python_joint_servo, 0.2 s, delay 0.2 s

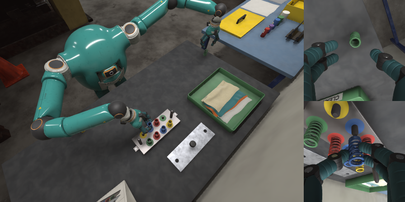R joints 107 57 -65 101 88 -69 -79, 571 -36 93, 24 38 -89, -84 54 0, 15, tips 0 -16 145, 12 15 146, -12 19 146. L joints 96 115 -83 71 -68 84 38, 379 685 97, 0 0 -100, 49 87 0, 50, tips 0 34 145, 12 -33 147, -12 -33 146. Torso joints 379. Base. Camera 810 -165 777, -42 30 -86, 64 77 -5
right.servo_j([1.859, 0.998, -1.128, 1.755, 1.532, -1.212, -1.381])
right.gripper.move(0.015)
right.move_thumb(0.000, -0.016, 0.145)
right.move_index(0.012, 0.015, 0.146)
right.move_middle(-0.012, 0.019, 0.146)
left.servo_j([1.669, 2.015, -1.449, 1.231, -1.194, 1.471, 0.656])
left.gripper.move(0.050)
left.move_thumb(0.000, 0.034, 0.145)
left.move_index(0.012, -0.033, 0.147)
left.move_middle(-0.012, -0.033, 0.146)
torso.move(0.379)
base.move(0.000, 0.000, 0.000)

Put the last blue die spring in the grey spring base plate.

right.servo_j([1.854, 1.000, -1.128, 1.759, 1.528, -1.208, -1.380])
right.gripper.move(0.001)
right.move_thumb(0.000, -0.009, 0.142)
right.move_index(0.012, 0.010, 0.145)
right.move_middle(-0.012, 0.012, 0.144)
left.servo_j([1.659, 2.010, -1.458, 1.222, -1.186, 1.456, 0.646])
